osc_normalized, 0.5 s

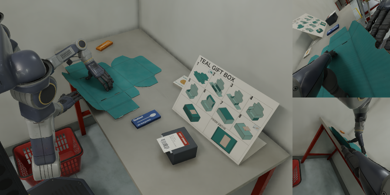R 278 142 782, 28 19 -94, 78 53 34, 28, tips 55 104 74, 26 140 101, 6 152 103, -17 142 101, -39 121 87. L 485 206 800, 1 0 -100, -24 97 -1, 96, tips 16 37 106, 21 -130 107, 2 -132 107, -13 -131 104, -31 -125 83. Base. Camera -60 -914 1774, 47 59 -66, 78 -62 0

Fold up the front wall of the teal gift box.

[0.116, -0.084, 0.122, -0.040, 0.071, -0.010, 0.44, 0.000, 0.000, 0.000, 0.000, 0.000, 0.000, -0.008, -0.012, 0.018, 0.000, 0.000, 0.000, -0.006, 0.006, -0.007, 0.000, 0.000, 0.000, 0.000, 0.000, 0.000, -1.00, -0.006, -0.006, 0.006, 0.000, 0.000, 0.000, 0.008, 0.006, 0.001, 0.000, 0.000, 0.000, 0.000, 0.000, 0.000, 0.000, 0.000, 0.000]
